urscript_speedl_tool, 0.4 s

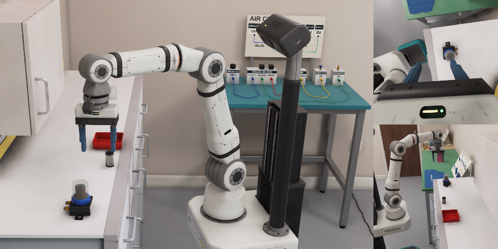R -228 596 1322, 1 100 -1, -100 1 0, 70. Camera 825, 1 37 93, 100 -3 0

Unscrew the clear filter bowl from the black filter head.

speedl(in_tool([-0.046, 0.160, 0.144, 0.00, 0.00, 1.32]), a=5)
rq_move(93)
